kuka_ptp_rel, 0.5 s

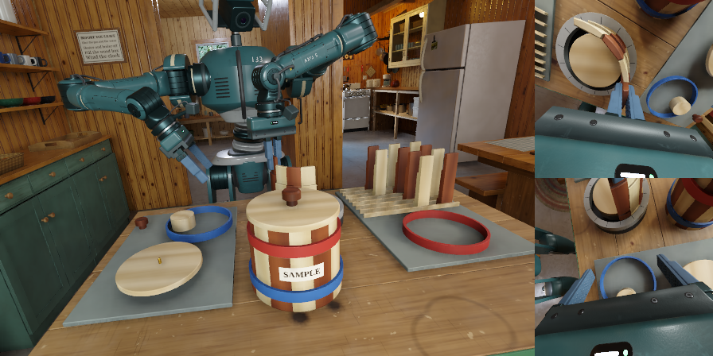R joints 86 53 -94 107 -72 58 137, 441 -119 171, -1 55 -84, 100 1 0, 110. L joints 106 20 -114 95 105 -71 82, 458 56 172, 0 0 -100, 22 -98 0, 8. Torso joints 480. Base. Camera 1155 -17 372, -95 7 -32, 10 99 -8

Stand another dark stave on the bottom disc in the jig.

L: PTP_REL {A1 -1.34, A2 -0.33, A3 -0.59, A4 -0.17, A5 -1.24, A6 1.07, A7 0.42}
L: GRIP(0.0)
